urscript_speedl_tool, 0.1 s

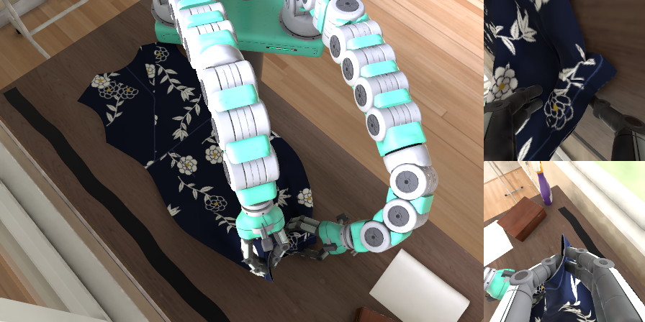R 65 846 162, 16 82 -54, -97 2 -25, 0, tips 0 -10 146, 12 7 147, -12 5 146. L 163 1072 265, -72 68 10, 50 62 -61, 67, tips 0 43 145, 12 -41 146, -12 -41 147. Camera 1878, 1 91 42, 100 -2 0

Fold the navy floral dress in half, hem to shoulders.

speedl(in_tool([0.000, -0.001, 0.000, 0.00, 0.00, 0.00]), a=5) # right
rq_move(255) # right
set_thumb([0.000, 0.000, 0.000]) # right
set_index([0.000, 0.000, 0.000]) # right
set_middle([0.000, 0.000, 0.000]) # right
speedl(in_tool([0.007, 0.014, 0.012, 0.00, 0.00, 0.00]), a=5) # left
rq_move(138) # left
set_thumb([0.000, -0.010, 0.000]) # left
set_index([0.000, 0.010, 0.000]) # left
set_middle([0.000, 0.010, 0.000]) # left
